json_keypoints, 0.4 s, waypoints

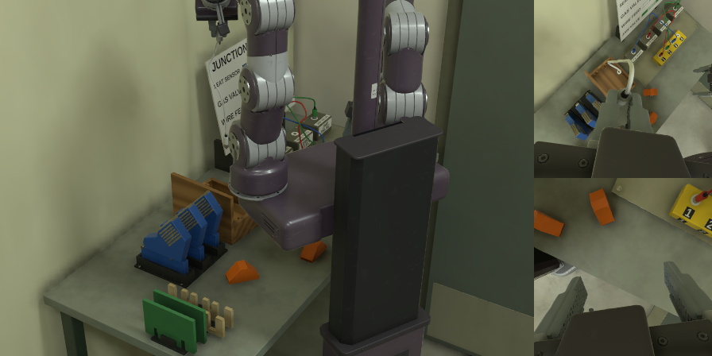R 363 -270 236, 13 25 -96, 91 -41 1, 94. L 391 114 631, 50 -28 -82, -47 -88 1, 14. Base. Camera -1328 948 1381, 74 -42 -52, -49 -87 0
{"right": {"points": [347.6, -299.3, 351.2, 310.8, -246.3, 235.2, 414.3, -293.2, 236.6]}, "left": {"points": [330.4, 147.9, 729.5, 382.8, 99.3, 631.6, 399.0, 129.5, 631.3]}, "base": [0.0, 0.0, 0.000]}

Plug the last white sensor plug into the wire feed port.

{"right": {"points": [347.4, -301.9, 350.6, 310.7, -248.5, 234.7, 414.1, -295.4, 236.0]}, "left": {"points": [330.0, 144.7, 730.0, 385.9, 102.5, 632.0, 395.3, 120.1, 631.8]}, "base": [-6.1, -73.5, 0.098]}
